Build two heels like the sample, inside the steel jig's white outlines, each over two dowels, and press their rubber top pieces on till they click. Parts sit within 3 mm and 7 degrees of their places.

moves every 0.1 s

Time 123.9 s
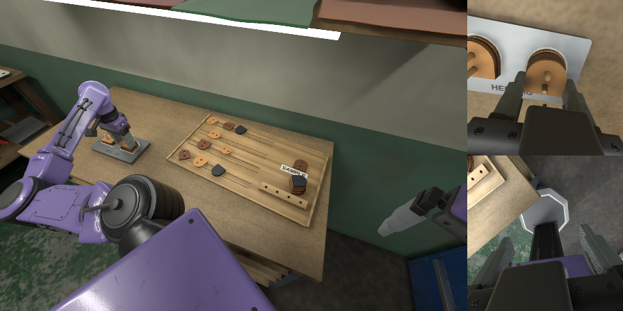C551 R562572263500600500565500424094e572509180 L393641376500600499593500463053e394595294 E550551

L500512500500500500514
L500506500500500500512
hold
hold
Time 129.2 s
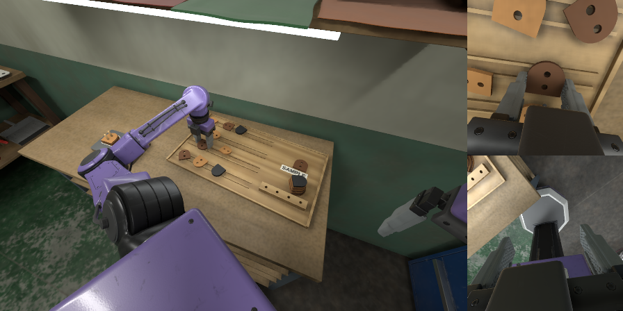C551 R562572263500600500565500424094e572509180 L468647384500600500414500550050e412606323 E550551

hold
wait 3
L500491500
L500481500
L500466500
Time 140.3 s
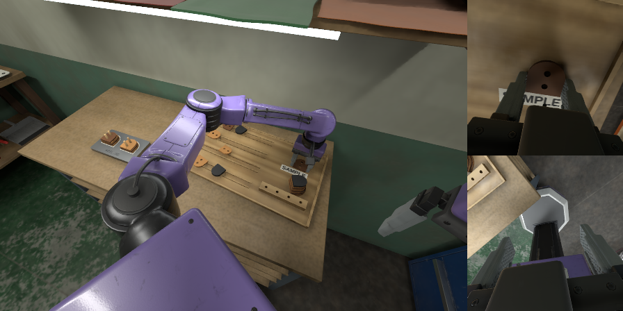C551 R562571263500600500565500424094e572509180 L562648355500600500587500451050e479580352 E550551

hold
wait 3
L500491501
L500481501
L500464501
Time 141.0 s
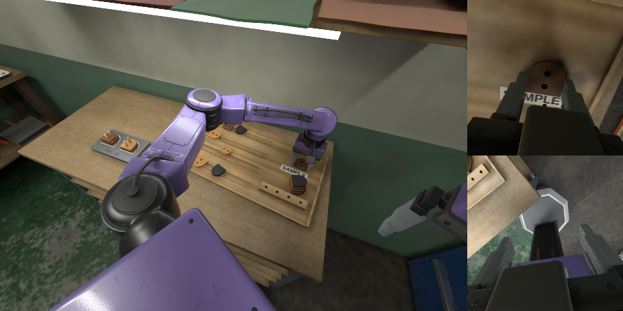C551 R562571263500600500565500424094e572509180 L562646355500600500587500451050e479579352 E550551

L498454500e495483502
L489454500
L476463501
L455476506
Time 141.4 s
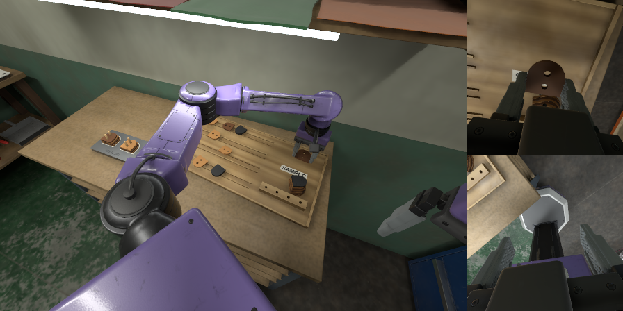C551 R562572263500600500565500424094e572509180 L560633356500600500587500451050e475574353 E550551

L435486510
L419493512500499501500e420499499
L410497510e413505492
L407499510499498501500
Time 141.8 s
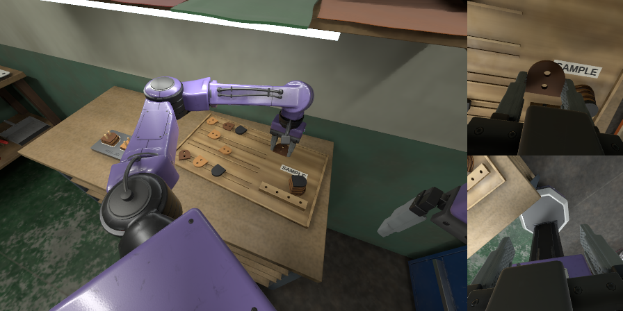C551 R562572263500600500565500424094e572509180 L537629359501600501588500452050e453572353 E550551

L407501510
L408503511499498501500
L408504511
L408503511500498501500
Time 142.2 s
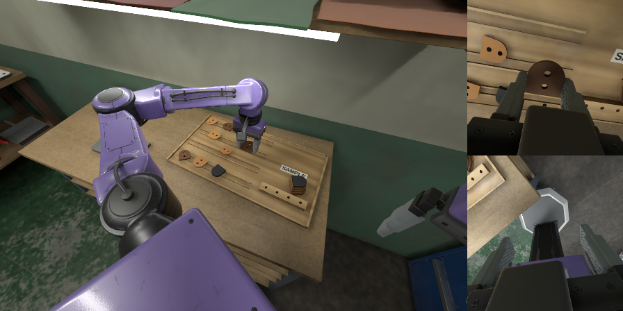C551 R562572263500600500565500424094e572509180 L508629362501600501589499453050e425575343 E550551

L407502511
L406502510500498501500
L405502510499498501500
L405502510499497502500
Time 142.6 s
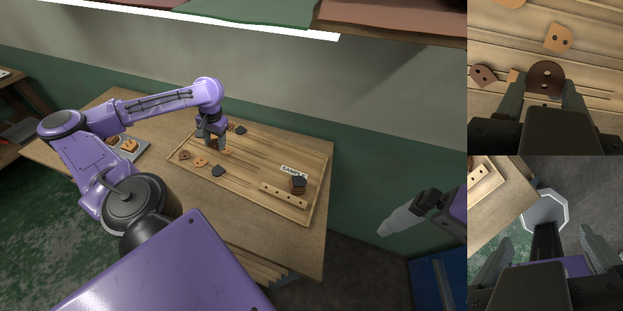C551 R562572263500600500565500424094e573509180 L478630366501600501589499455050e405578324 E550551

L406501511
L407501511500497501500
L408500510500497501500
L407500510e486514454
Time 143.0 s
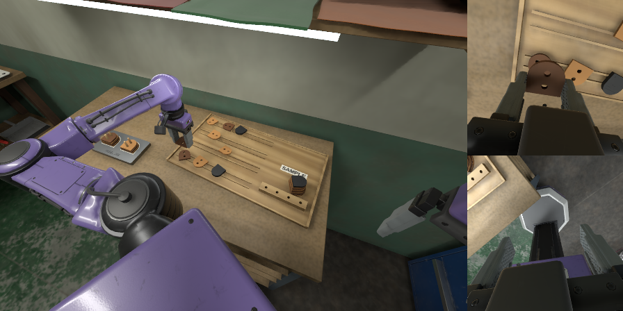C551 R562572263500600500565500424094e572509180 L449630369501600500591500458050e395581305 E550551

L407499510500497501500
L412500510
L419500510500498501500
L427500509500498501500e499509488
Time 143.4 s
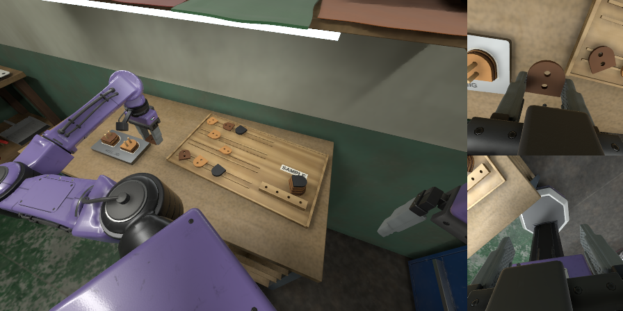C551 R562572263500600500565500424094e572509180 L421629373501600500592500460050e392585295 E550551

L435501509e500509493
L442502507500498501500e501510497
L450504507
L458507505
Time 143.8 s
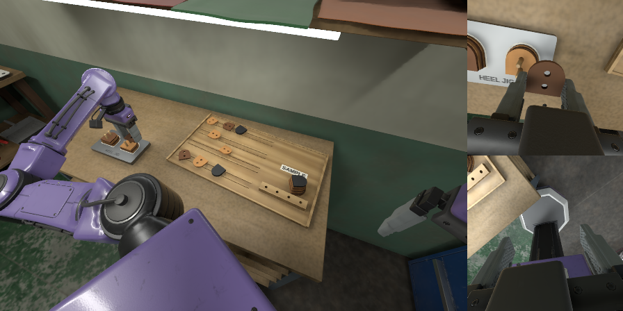C551 R562572263500600500565500424094e572509180 L402630375500600500592500462050e392587293 E550551

L468509504
L479510503
L489509502
hold
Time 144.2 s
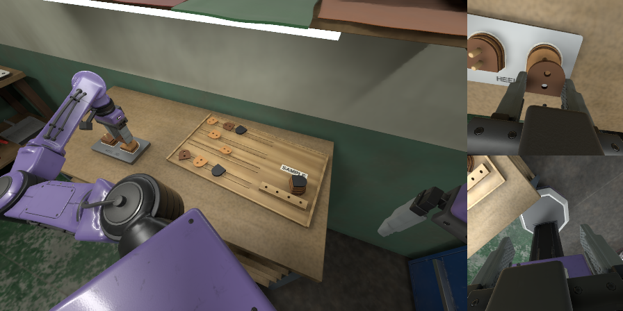C551 R562572263500600500565500424094e572509180 L393633376500600500593500462050e393589294 E550551

hold
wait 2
L500501500
L500503501
L500504501
